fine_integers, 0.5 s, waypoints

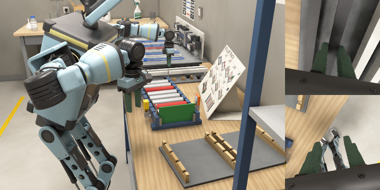R 368 -330 221, 0 0 -100, -42 -91 0, 41. L 360 675 62, 0 0 -100, 36 -93 0, 17. Base. Camera 615 -1236 682, -21 89 -41, 98 22 -2
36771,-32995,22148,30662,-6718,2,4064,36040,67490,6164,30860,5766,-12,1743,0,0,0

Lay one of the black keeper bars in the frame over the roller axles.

36758,-33024,22145,30669,-6719,0,4064,36462,64159,16360,31127,4256,-74,933,4,1,-2
